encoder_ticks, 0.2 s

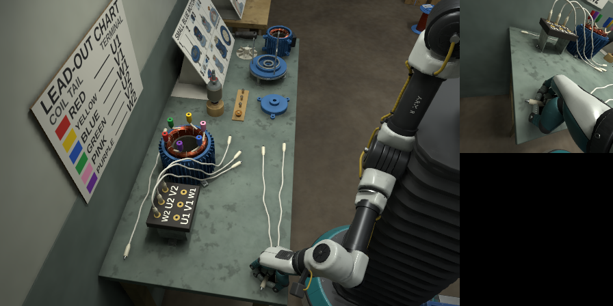R joints 7 2 71 -42 -76 120, 422 -366 -4, 29 -11 -95, -25 -97 3, 1, tips 18 34 106, 19 57 107, 7 43 69, -10 40 61, -21 39 55. Torso joints 458. Base. Camera 752 -300 911, -58 -28 -77, -44 90 0
2123,2066,2859,1571,1185,3413,1,18,34,106,19,57,107,7,43,69,-10,40,61,-21,39,55,458,0,0,2048

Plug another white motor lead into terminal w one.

2123,2066,2861,1570,1184,3412,0,17,37,105,20,53,106,7,43,66,-10,41,59,-21,40,53,458,0,0,2048
